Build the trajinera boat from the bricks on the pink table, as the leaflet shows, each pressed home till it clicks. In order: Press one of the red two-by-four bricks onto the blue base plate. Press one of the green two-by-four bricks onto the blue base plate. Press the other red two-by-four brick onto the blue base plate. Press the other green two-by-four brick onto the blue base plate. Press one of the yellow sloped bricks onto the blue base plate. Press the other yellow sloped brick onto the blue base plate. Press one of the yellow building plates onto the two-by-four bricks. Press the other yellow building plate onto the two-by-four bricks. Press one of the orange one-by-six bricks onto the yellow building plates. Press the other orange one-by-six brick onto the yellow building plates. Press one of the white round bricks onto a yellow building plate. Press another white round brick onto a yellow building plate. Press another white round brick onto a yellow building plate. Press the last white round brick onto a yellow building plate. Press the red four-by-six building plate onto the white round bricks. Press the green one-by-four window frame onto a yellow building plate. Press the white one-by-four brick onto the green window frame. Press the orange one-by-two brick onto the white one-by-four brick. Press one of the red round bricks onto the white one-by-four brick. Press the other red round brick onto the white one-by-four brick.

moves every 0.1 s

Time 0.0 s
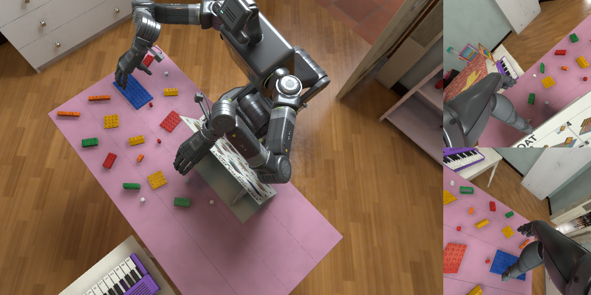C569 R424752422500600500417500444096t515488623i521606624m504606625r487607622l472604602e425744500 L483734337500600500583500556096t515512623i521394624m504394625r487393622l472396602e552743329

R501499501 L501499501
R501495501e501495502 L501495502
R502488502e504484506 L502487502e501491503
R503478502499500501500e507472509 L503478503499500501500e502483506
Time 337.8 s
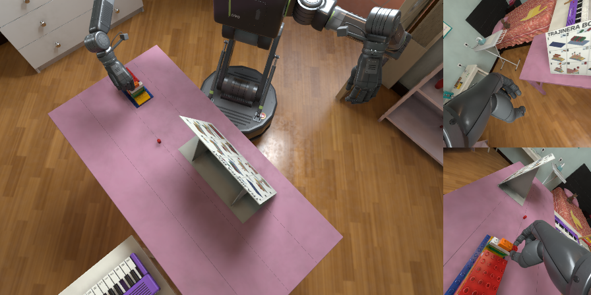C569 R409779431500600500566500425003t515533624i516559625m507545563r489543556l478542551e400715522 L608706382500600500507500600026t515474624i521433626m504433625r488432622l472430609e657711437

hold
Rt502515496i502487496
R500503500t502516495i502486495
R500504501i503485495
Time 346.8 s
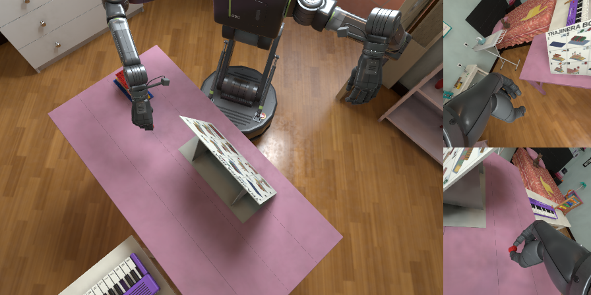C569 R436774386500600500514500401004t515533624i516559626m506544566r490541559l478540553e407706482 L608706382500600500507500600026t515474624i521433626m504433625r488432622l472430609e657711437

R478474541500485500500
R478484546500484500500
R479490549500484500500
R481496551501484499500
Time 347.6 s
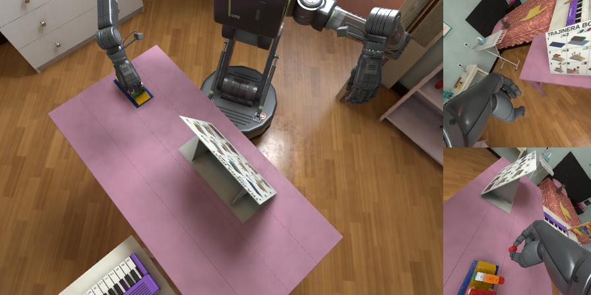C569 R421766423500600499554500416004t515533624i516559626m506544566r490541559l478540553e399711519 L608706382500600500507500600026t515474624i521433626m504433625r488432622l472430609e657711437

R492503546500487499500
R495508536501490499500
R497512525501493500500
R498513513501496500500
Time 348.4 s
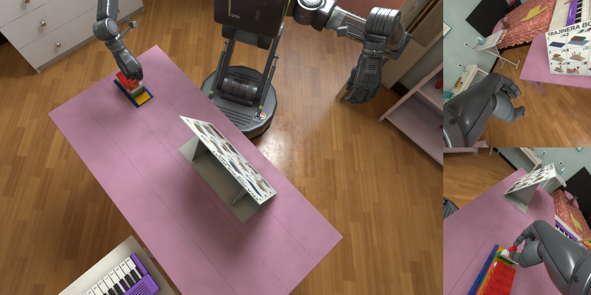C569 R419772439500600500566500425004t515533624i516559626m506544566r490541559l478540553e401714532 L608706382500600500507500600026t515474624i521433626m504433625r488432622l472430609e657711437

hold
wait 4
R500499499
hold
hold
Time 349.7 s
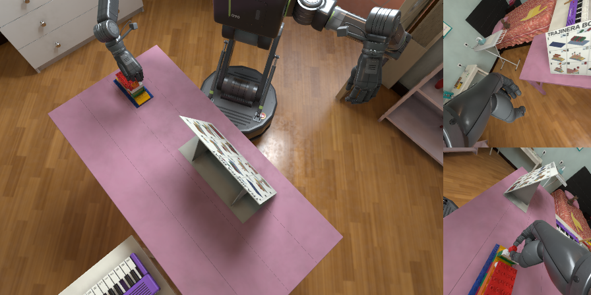C569 R419774439500600500566500425004t515533624i516559626m506544566r490541559l478540553e401714531 L608706382500600500507500600026t515474624i521433626m504433625r488432622l472430609e657711437

R499511499
R499509499
R499505499
R499503499
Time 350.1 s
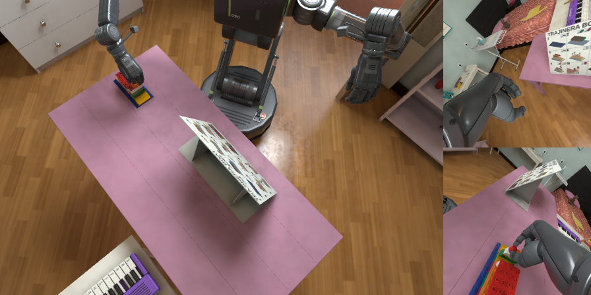C569 R418778439500600500566500425004t515533624i516559626m506544566r490541559l478540553e401715530 L608706382500600500507500600026t515474624i521433626m504433625r488432622l472430609e657711437

R500502499
R500502500
hold
hold
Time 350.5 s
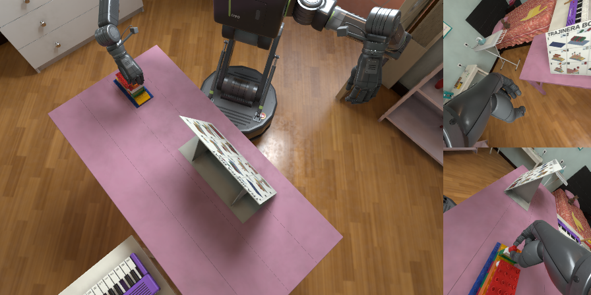C569 R418778439500600500566500425003t515533624i516559626m506544566r490541559l478540553e401715530 L608706382500600500507500600026t515474624i521433626m504433625r488432622l472430609e657711437

R500499501
R500498502
R500499502
hold
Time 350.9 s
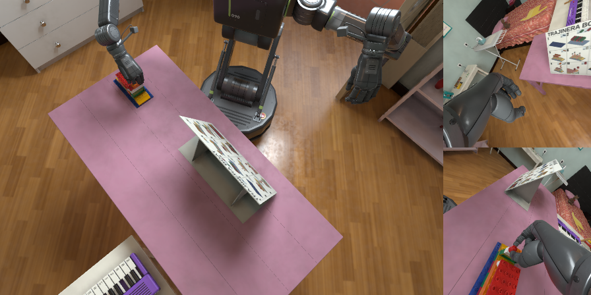C569 R418778439500600500566500425004t515533624i516559626m506544566r490541559l478540553e401715531 L608706382500600500507500600026t515474624i521433626m504433625r488432622l472430609e657711437

R500501500
hold
hold
R499500500t502509498i502490497m500500499r500501499
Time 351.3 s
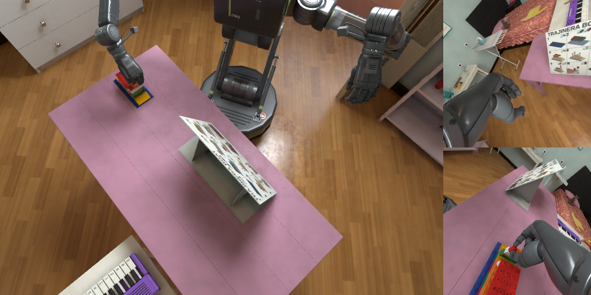C569 R418778439500600500566500425004t515533624i516559626m506544566r490541559l478540553e401715531 L608706382500600500507500600026t515474624i521433626m504433625r488432622l472430609e657711437

Rt502510497i502489496m500501498l500501499
Rt502511497r500501498
R500501500m500500498l500501499
R500502500r500501498
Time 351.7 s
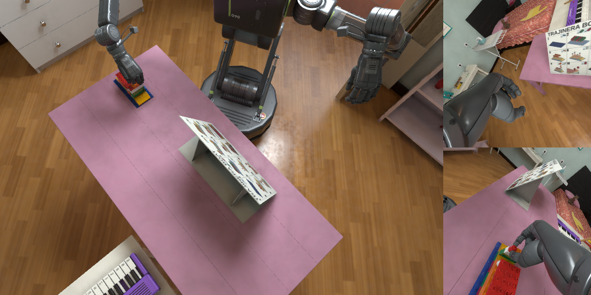C569 R418779439500600500566500425004t516533624i516558626m506545564r490542557l478541552e401715531 L608706382500600500507500600026t515474624i521433626m504433625r488432622l472430609e657711437

hold
R499503500
R499504500
hold
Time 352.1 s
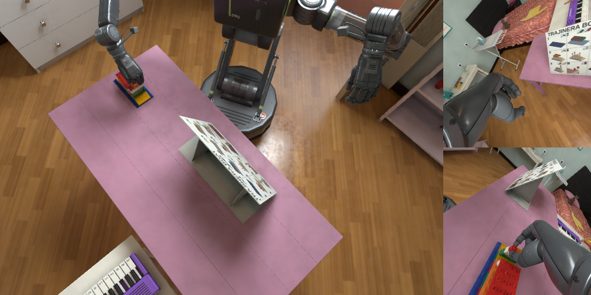C569 R418779439500600500566499425003t516533624i516558625m506545563r490543556l478542551e401715530 L608706382500600500507500600026t515474624i521433626m504433625r488432622l472430609e657711437

hold
R499502500t500510497i501490497l500500499
R499501500
Rt500509498i501492498
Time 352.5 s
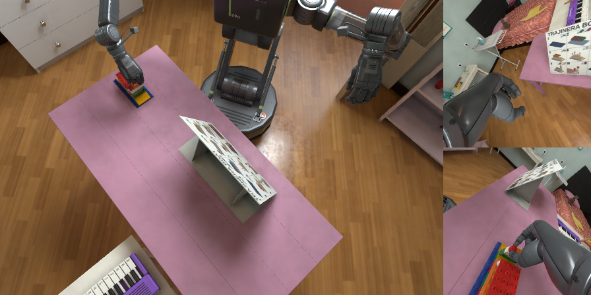C569 R418779439500600500566500425003t516533624i516558626m506545563r490543556l478542551e401715530 L608706382500600500507500600026t515474624i521433626m504433625r488432622l472430609e657711437

Rt500508498l501500500
Rr500500501l501500501
Rm500500501
hold
Ri501492498
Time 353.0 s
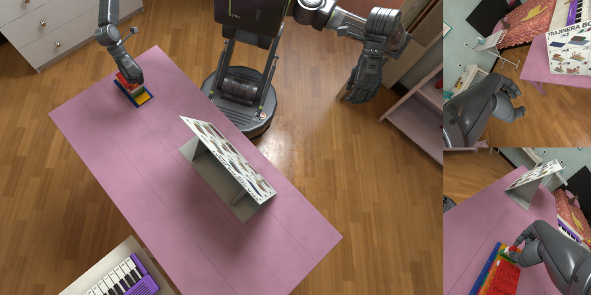C569 R418779439500600500566500425004t516533624i516558626m506544564r490543557l478542551e401715530 L608706382500600500507500600026t515474624i521433626m504433625r488432622l472430609e657711437

Rt499507498m500500501r500500501
R499501500t500510497i502489496
R499500500t500511497m500500499r499500500
R500498500r499500499
R500498500m500501499
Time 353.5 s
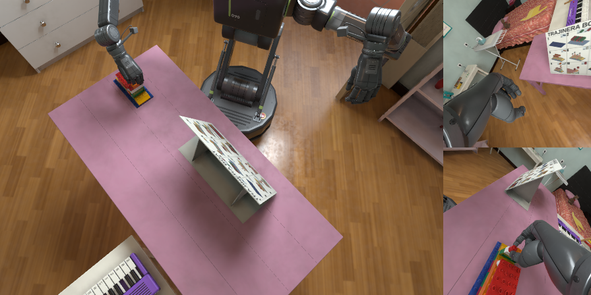C569 R418779439500600500566500425003t515533624i516558626m506544564r490543557l478542552e401715530 L608706382500600500507500600026t515474624i521433626m504433625r488432622l472430609e657711437

R500499500
R500500500
R499501499
hold
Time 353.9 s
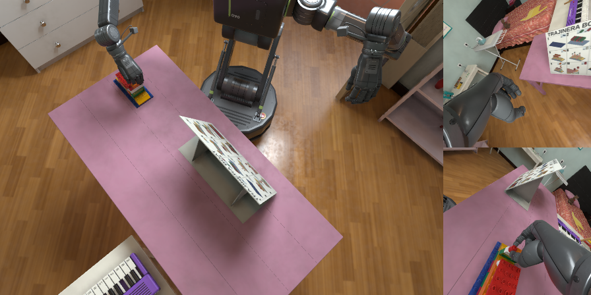C569 R418779439500600500566500425004t515533624i516558626m506545563r489543557l478542552e401715530 L608705382500600500507500600026t515474624i521433626m504433625r488432622l472430609e657711437

R499501498
R500500498
R501500499
R502500500
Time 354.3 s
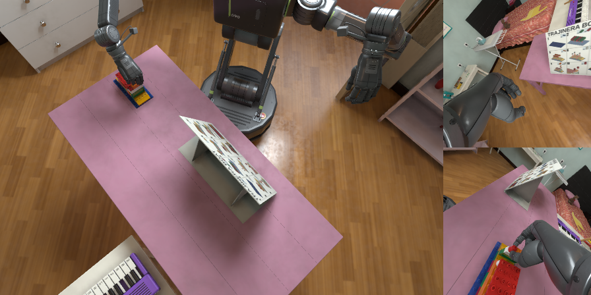C569 R418779438500600500566500425004t515533624i516558626m506545563r489543557l478542552e400715530 L608706382500600500507500600026t515474624i521433626m504433625r488432622l472430609e657711437

R502500501
R502500503
R500500503
R499500502
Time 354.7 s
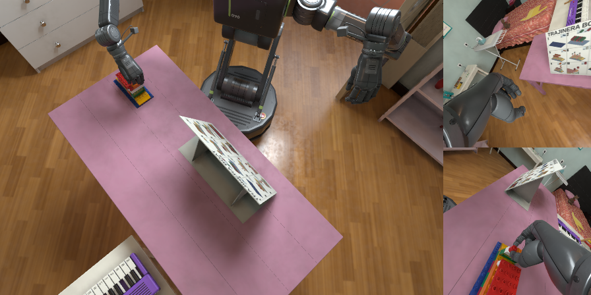C569 R418779439500600500566500425004t515533624i516558626m506545563r489543557l478542552e401715531 L608706382500600500507500600026t515474624i521433626m504433625r488432622l472430609e657711437

R497500501
R497500500
R497500499
R499500498
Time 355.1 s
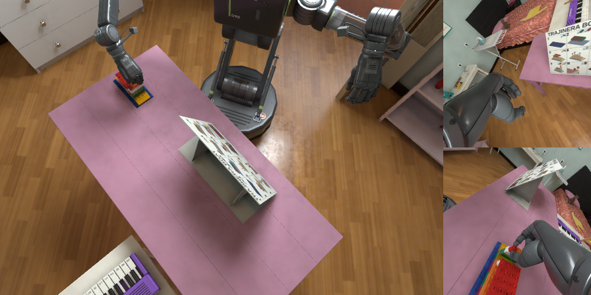C569 R417779439500600500566500425004t515533624i516558626m506545563r489543557l478542552e401715530 L608706382500600500507500600026t515474624i521433626m504433625r488432622l472430609e657711437

R500500498
R502501499
R502501500
hold
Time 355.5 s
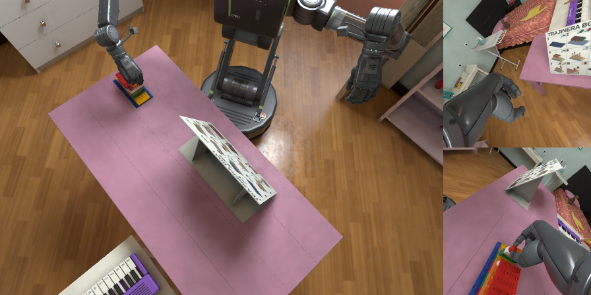C569 R418779439500600500566500425004t515533624i516558626m506545563r489543557l478542552e401715530 L608705382500600500507500600026t515474624i521433626m504433625r488432622l472430609e657711437

R501501501
R500502501
R500503501
hold
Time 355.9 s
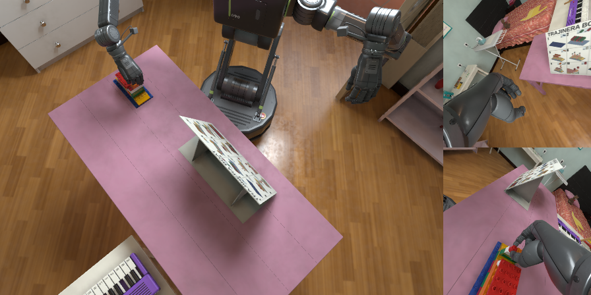C569 R418780439500600500566500425004t515533624i516558626m506545563r489543557l478542552e401715530 L608706382500600500507500600026t515474624i521433626m504433625r488432622l472430609e657711437

hold
hold
R500502500t502516495i502485495l500500499
R500503500i503484494
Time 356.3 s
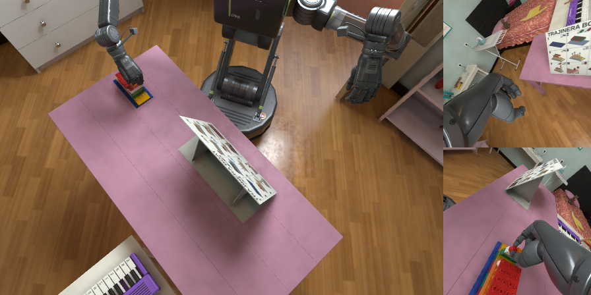C569 R418780439500600500566500425003t515533624i516558626m506545563r489543557l478542551e401715530 L608706382500600500507500600026t515474624i521433626m504433625r488432622l472430609e657711437

R500505501t503517494i503484494m500500499
R500506501
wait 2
R500503501t501508498i501492498
R500502501t500501500i500500501
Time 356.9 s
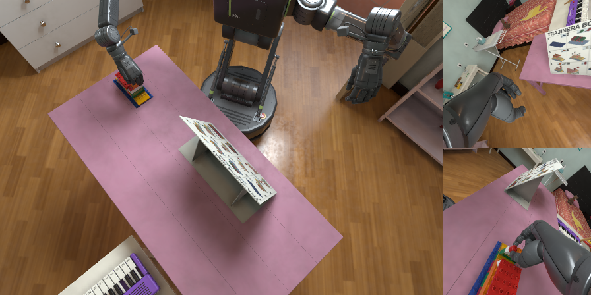C569 R417780439500600499566499425004t515533624i516558626m506545562r489543556l478542551e401715530 L608706382500600500507500600026t515474624i521433626m504433625r488432622l472430609e657711437

R500501501t500499500i500501500
Rt500498500i500501499
R501501501t500498500i500501499
Rt501497500i500502500
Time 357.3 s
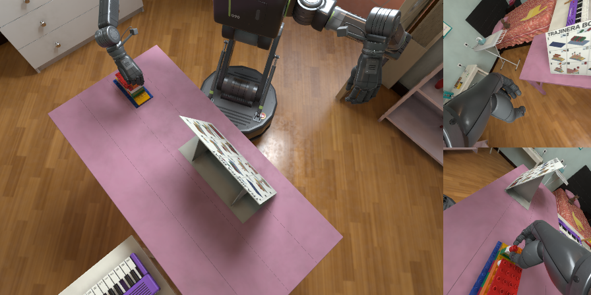C569 R418781439500600500566500425007t515530624i516560626m506545562r489543556l478542551e401715530 L608706382500600500507500600026t515474624i521433626m504433625r488432622l472430609e657711437

Rt500492500i499510500m500499504r500500502l500499503
Rt500493500r501497504
Rm500499507r500498506l501498506
Rt500499500m500500506r500499503
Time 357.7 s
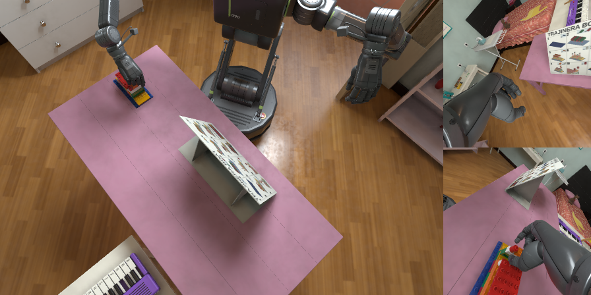C569 R418781439500600500566500425018t515523624i516570626m506544568r490540561l478540556e401715530 L608705382500600500507500600026t515474624i521433626m504433625r488432622l472430609e657711437

R500496500m500500506r500500502l500500503
R500490500m500500502r500500502l500500502
R501479501m500500502
R502467502m500500502r500500502
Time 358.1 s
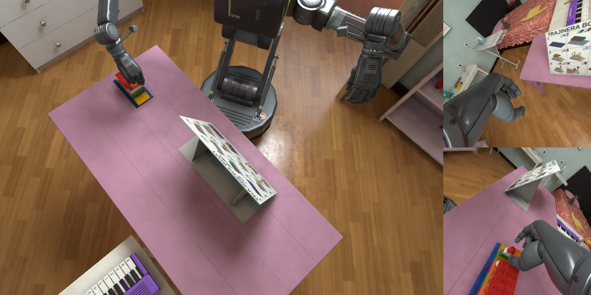C569 R418775439500600500566500425019t515523624i515570626m507544573r490540564l478539558e401715531 L608706382500600500507500600026t515474624i521433626m504433625r488432622l472430609e657711437

R506458505r500500502l501500501
R513456509r500500502
R522460515
R529467522
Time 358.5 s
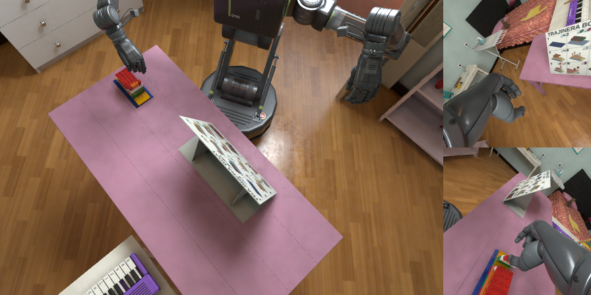C569 R424759444500600500566500425019t515523624i515570626m507544574r490540566l479539559e402714536 L608706382500600500507500600026t515474624i521433626m504433625r488432622l472430609e657711437

R534477526
R534487526
R531494523e506507517 Le499500500
R526499518e505507513
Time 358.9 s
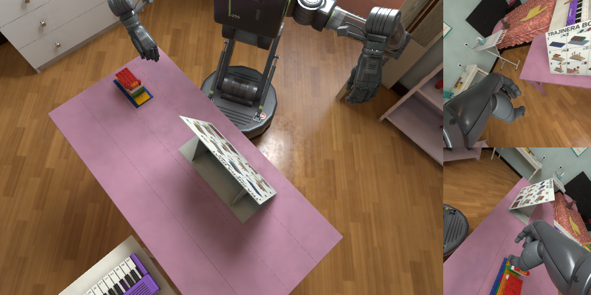C569 R437754454500600500566500425019t515523624i515570626m507544574r490540566l479539559e404715544 L608706382500600500507500600026t515474624i521433626m504433625r488432622l472430609e657711437

R519501513e504506509
R512502509
R507503505
hold
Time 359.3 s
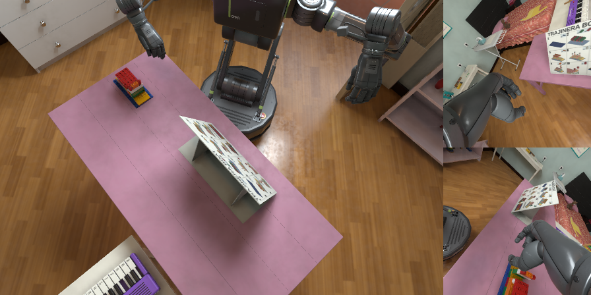C569 R442755457500600500566500425019t515523624i515570626m507544574r490540566l479539559e406717547 L608705382500600500507500600026t515474624i521433626m504433625r488432622l472430609e657712437

R501502501
hold
hold
hold
